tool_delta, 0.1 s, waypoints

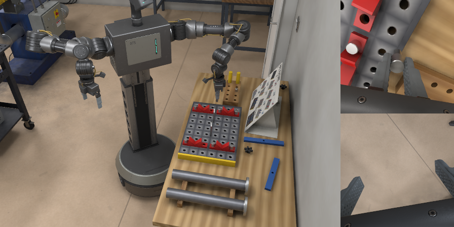R -445 1067 1400, 0 100 0, 76 0 -65, 110. L 253 1275 1696, 0 100 0, 1 0 100, 20. Base. Camera 2238, -2 64 77, 100 3 0

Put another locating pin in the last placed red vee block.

R500501500500500500500 L518469499501501511480 B500500500
